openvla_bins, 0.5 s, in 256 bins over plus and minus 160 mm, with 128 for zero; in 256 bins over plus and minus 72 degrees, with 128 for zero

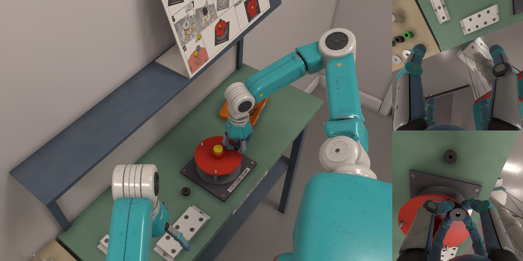R 133 47 1264, 5 64 76, 32 71 -62, 21, tips 0 -16 123, 17 0 122, 0 18 123, -18 0 123. L -90 228 831, 6 64 77, 27 -75 61, 126, tips 0 73 123, 73 0 123, 0 -73 123, -73 0 123. Camera 1100, -5 -64 -77

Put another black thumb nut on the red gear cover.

128 129 128 135 195 207 13 128 128 128 128 128 128 128 128 128 128 128 128 128 128 128 128 128 128 255 128 128 128 128 128 128 128 128 128 128 128 128
